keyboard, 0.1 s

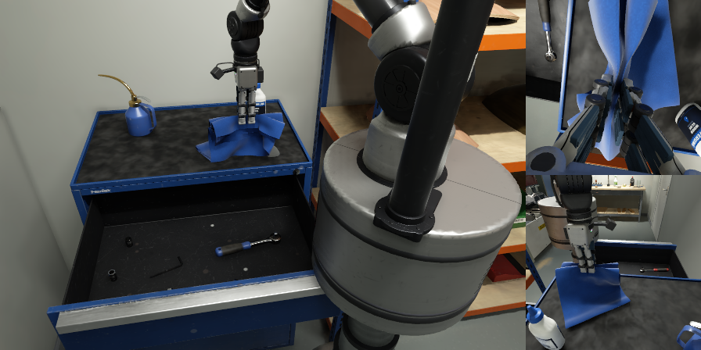R -43 506 1010, -1 100 1, -19 -1 98, 10. Camera 824, 1 58 82, 100 -1 0

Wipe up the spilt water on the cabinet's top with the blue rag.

> d16 f9 w7 x5
